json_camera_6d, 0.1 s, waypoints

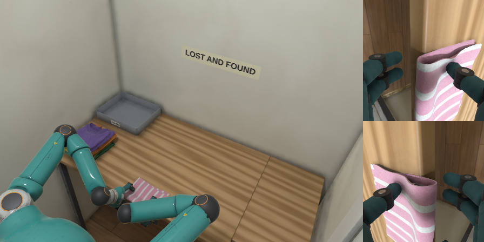R -127 396 1240, 30 26 92, -41 90 -12, 52, tips 0 -37 146, 12 32 146, -12 32 146. L -242 349 1293, 29 26 92, 42 -90 12, 55, tips 0 38 145, 12 -34 146, -12 -34 147. Base. Camera 1885, 4 -78 -63
{"right": {"position": [-0.127, 0.396, 1.240], "rotation": [0.863, 0.340, -0.373, -0.409, 0.905, -0.119], "gripper": 0.052, "thumb": [0.000, -0.037, 0.146], "index": [0.012, 0.032, 0.146], "middle": [-0.012, 0.032, 0.146]}, "left": {"position": [-0.242, 0.349, 1.293], "rotation": [-0.858, -0.351, 0.375, 0.421, -0.899, 0.124], "gripper": 0.055, "thumb": [0.000, 0.038, 0.145], "index": [0.012, -0.034, 0.146], "middle": [-0.012, -0.034, 0.147]}, "base": [0.000, 0.000, 0.000]}

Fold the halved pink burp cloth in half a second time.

{"right": {"position": [-0.131, 0.395, 1.235], "rotation": [0.863, 0.341, -0.372, -0.413, 0.902, -0.131], "gripper": 0.049, "thumb": [0.000, -0.039, 0.146], "index": [0.012, 0.026, 0.146], "middle": [-0.012, 0.027, 0.146]}, "left": {"position": [-0.244, 0.349, 1.287], "rotation": [-0.859, -0.347, 0.377, 0.422, -0.896, 0.136], "gripper": 0.048, "thumb": [0.000, 0.036, 0.146], "index": [0.012, -0.025, 0.146], "middle": [-0.012, -0.029, 0.147]}, "base": [0.000, 0.000, 0.000]}
